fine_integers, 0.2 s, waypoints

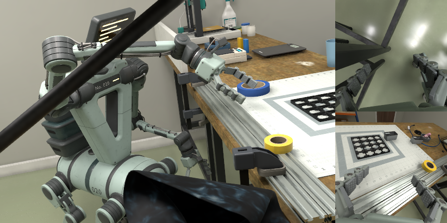R 741 -23 984, 81 13 -57, 16 -99 0, 116. L 328 269 394, 26 11 -96, -12 -98 -14, 116. Camera 1137 -860 1310, -60 71 -36, 79 60 -14
74063,-2267,98414,-27096,-2248,-14223,11595,32844,26930,39404,-29848,2006,-3791,11598

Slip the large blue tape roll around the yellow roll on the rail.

71274,2083,98373,-26680,-3511,-13839,11594,32843,26923,39399,-29849,2006,-3795,11600
